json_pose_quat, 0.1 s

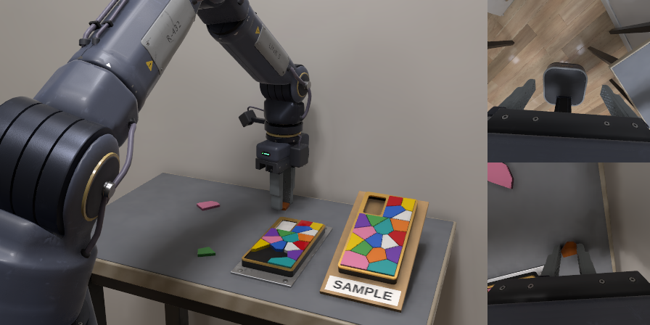R 405 -618 16, 0 0 -100, 53 -85 0, 26. L 446 -7 251, 0 0 -100, 0 -100 0, 110. Base. Camera -485 -191 437, 88 -35 -33, -37 -93 0
{"right": {"position": [0.405, -0.618, 0.016], "rotation": [0.000, -0.961, -0.276, 0.000], "gripper": 0.026}, "left": {"position": [0.446, -0.007, 0.251], "rotation": [0.001, -1.000, 0.000, 0.001], "gripper": 0.110}, "base": [0.000, 0.000, 0.000]}

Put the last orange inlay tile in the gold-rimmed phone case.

{"right": {"position": [0.394, -0.613, 0.032], "rotation": [-0.001, -0.969, -0.246, 0.000], "gripper": 0.021}, "left": {"rotation": [0.000, -1.000, 0.000, 0.000]}}
